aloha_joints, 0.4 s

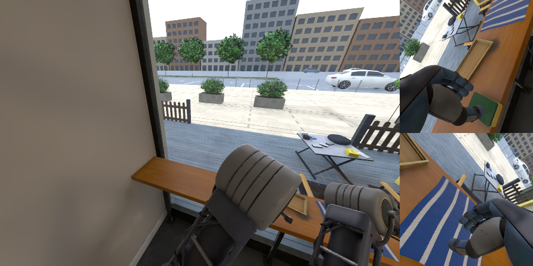R joints 19 58 -38 80 88 43 -89, 745 -511 84, 2 0 -100, 98 -17 2, 28, tips 13 19 104, 18 60 105, 3 60 105, -10 60 102. L joints -50 24 -22 121 117 6 -109, 635 -131 159, 3 -2 -100, -90 44 -4, 28, tips 13 -19 104, 18 -60 105, 3 -60 105, -10 -60 102. Torso joints 621. Head 21 26. Camera 148 32 743, 84 32 -44, 36 -93 0
[-0.867, 0.425, -0.390, 2.105, 2.050, 0.103, -1.910, 0.35, 0.013, -0.019, 0.104, 0.018, -0.060, 0.105, 0.003, -0.060, 0.105, -0.010, -0.060, 0.102, 0.324, 1.009, -0.663, 1.399, 1.540, 0.755, -1.556, 0.35, 0.013, 0.019, 0.104, 0.018, 0.060, 0.105, 0.003, 0.060, 0.105, -0.010, 0.060, 0.102, 0.621, 0.367, 0.456]

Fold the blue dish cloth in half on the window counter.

[-0.861, 0.423, -0.382, 2.104, 2.045, 0.100, -1.907, 0.35, 0.013, -0.019, 0.104, 0.018, -0.059, 0.105, 0.003, -0.060, 0.105, -0.010, -0.060, 0.102, 0.322, 1.085, -0.665, 1.322, 1.565, 0.753, -1.535, 0.35, 0.013, 0.019, 0.104, 0.018, 0.059, 0.105, 0.003, 0.060, 0.105, -0.010, 0.061, 0.102, 0.620, 0.367, 0.456]
